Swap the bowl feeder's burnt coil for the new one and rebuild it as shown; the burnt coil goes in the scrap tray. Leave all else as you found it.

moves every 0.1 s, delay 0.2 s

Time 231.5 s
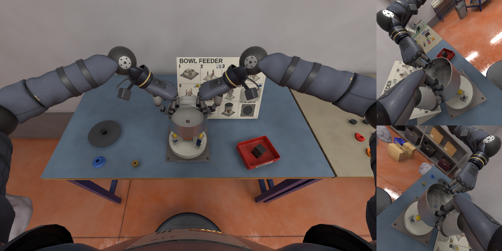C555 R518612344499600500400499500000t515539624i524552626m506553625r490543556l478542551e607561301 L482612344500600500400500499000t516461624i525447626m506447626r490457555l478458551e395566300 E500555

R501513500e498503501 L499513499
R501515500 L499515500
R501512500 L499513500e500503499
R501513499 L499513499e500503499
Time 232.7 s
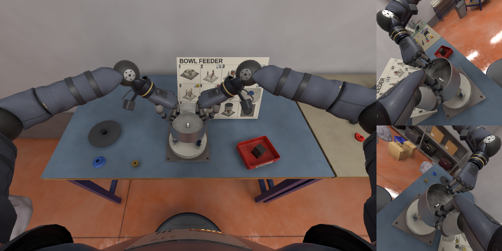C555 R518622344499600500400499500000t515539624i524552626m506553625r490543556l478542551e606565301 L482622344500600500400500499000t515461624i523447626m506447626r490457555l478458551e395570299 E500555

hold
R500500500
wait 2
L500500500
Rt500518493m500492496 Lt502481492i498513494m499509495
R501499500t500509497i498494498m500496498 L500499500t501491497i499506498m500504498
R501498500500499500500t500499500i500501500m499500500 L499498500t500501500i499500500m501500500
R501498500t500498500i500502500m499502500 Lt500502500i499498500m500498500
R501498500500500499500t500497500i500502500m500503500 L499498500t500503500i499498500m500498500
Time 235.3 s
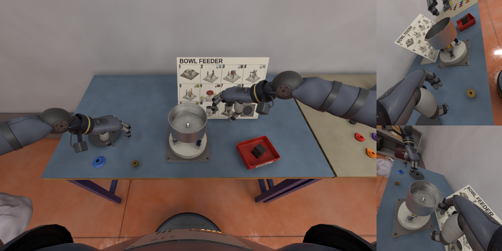C555 R535614341479598499426484565046t515517624i524577626m506577625r490540566l478539559e626560280 L426641326500600500429500429044t515483624i523424626m506424625r490460566l478460559e364560254 E500555

R513502498498517505500 L455528486500482500500
R513502498498516504500 L456528486500482500500
R512502498499513503500 L463523488500485500500
R508502499499510503500 L473517491500489500500
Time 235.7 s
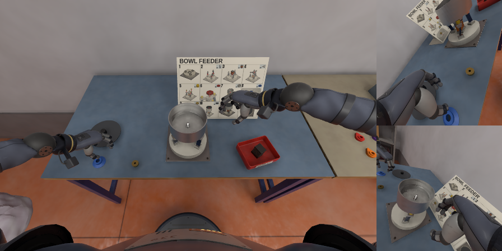C555 R539614341473596502443482580046t515517624i524577626m506577625r490540566l479539559e630561273 L409651321500600500448500414044t515483624i523424626m506424625r490460566l478460559e363557245 E500555

R504501499499506502500 L484510495500493501500
R502500500 L493504499
hold
hold
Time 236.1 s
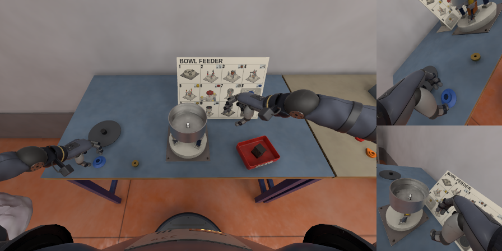C555 R542614340470595504452481586046t515517624i524577626m506577625r490540566l479539559e632561270 L401656318500600500458500409044t515483624i523424626m506424625r490460566l478460559e362556243 E500555

hold
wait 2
R500501500
hold
hold
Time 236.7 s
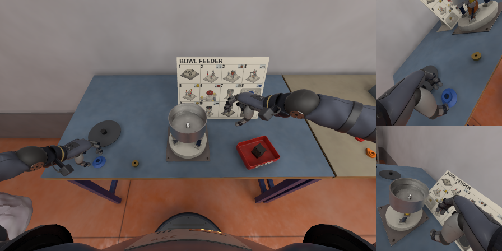C555 R542615341470595504452481586046t515517624i524577626m506577625r490540566l479539559e631561270 L401656318500600500458500409044t515483624i523424626m506424625r490460566l478460559e362556243 E500555

L500501499
L501509499
L501518500
L501518500
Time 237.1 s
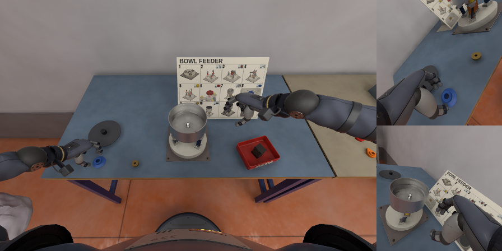C555 R542615341470595504452481586046t515517624i524577626m506577625r490540566l479539559e631561270 L401659318499600500458500409044t515483624i523424626m506424625r490460566l478460559e362557244 E500555

L499514500
L499508500
L500502500
hold
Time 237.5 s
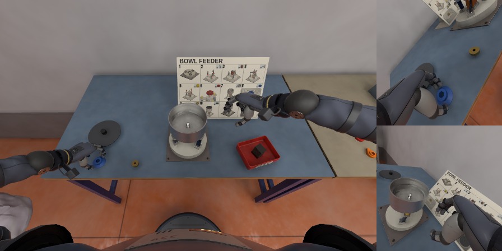C555 R542615340470595504452481586046t515517624i524577626m506577625r490540566l479539559e632561270 L401664318500600500458500409044t515483624i523424626m506424625r490460566l478460559e363561246 E500555

hold
Lt500496500i500505500m500504500
Lt500495500m500505500
Lt500495500i500505500m500505500
Lt500496500i500506500m500505500
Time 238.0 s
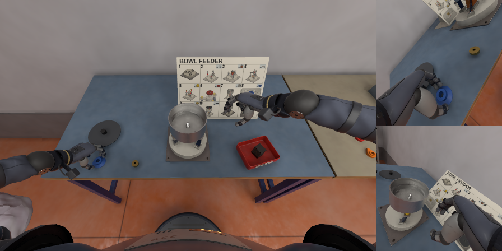C555 R542615340470595504452481586046t515517624i524577626m506577625r490540566l479539559e631561270 L401664318500600500458500409038t515480624i523427626m506427625r490460566l478460559e363561246 E500555

Lt500496500i500506500m500505500
Lt500496500i500506500m500505500
Lt500496500i500506500m500505500
Lt500501500i500501500m500505500
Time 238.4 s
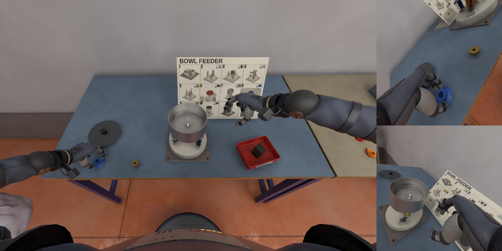C555 R542615341470595504452481586046t515517624i524577626m506577625r490540566l479539559e631561270 L401664318500600500458500409029t515476624i523433626m506432625r490460566l478460559e363561246 E500555

Lt500497499i500503499m500501499
Lt501489497i500505498m500503498r500500498l501500499
Lt501482496i499508498m500504498r500500497l501500497
Lt501486497i499506498
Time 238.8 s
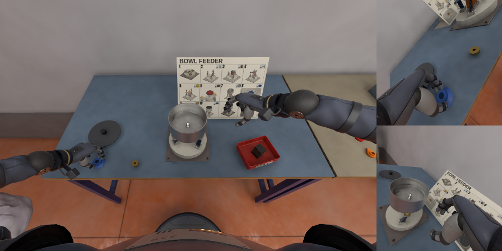C555 R542615341470595504452481586046t515517624i524577626m506577625r490540566l479539559e631561270 L401664318500600500458500409027t515477624i524435626m506435625r490460566l478460559e363561246 E500555

Li499507498r500500497
Lm500505498r500500497l500500498
Li499508498m500506498l500500498
R500501499500501501500 L500498500t502487497r500500497l500499498
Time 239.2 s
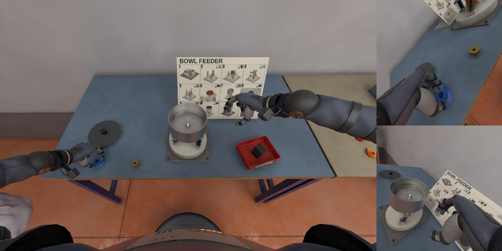C555 R542615341470595504452481586046t515517624i524577626m506577625r490540566l479539559e631561270 L401664318500600500458500409025t515474624i524434625m506434625r490460563l479460556e363561246 E500555

R499503498499503503500 L501487500r500500497l500499498
R498505497499505507500 L505474501l500499498
R497508496499508510500 L519468505r500499497l500499498
R497510494498511513500 L534468508500501500500
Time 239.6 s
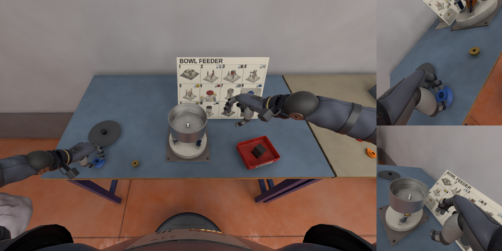C555 R541616340467594504455481587046t515517624i524577626m506577625r490540566l479539559e632562269 L402660318500600500458500409025t515474624i524435625m507435625r490460559l479459554e363558244 E500555

R496511493498511514500 L542469511
R496512494498511514500 L544471512500501500500r499499499l500499499
R496512494497511514500 L544472512t501486497i498509498
R495512493497511514500 L544472511500502499500t502485496r500499499e505509522
